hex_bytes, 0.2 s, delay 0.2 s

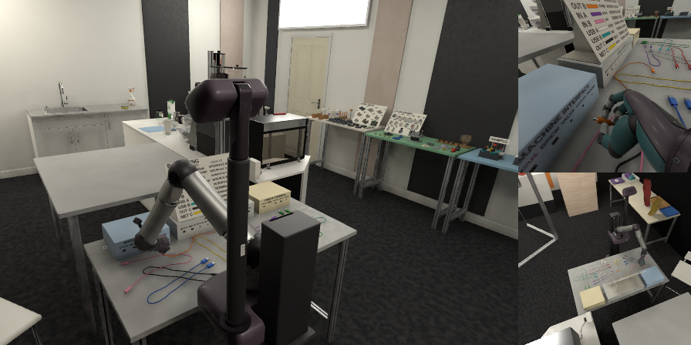R -436 844 1265, -46 77 43, 68 0 73, 0, tips 16 35 107, 22 55 108, 7 45 63, -10 43 56, -22 42 51. Base. Camera 901, 1 34 94, 100 -4 0

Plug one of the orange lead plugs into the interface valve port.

81B7F38757F271A819FFF800800800800800800800800800800800800800800800800800800
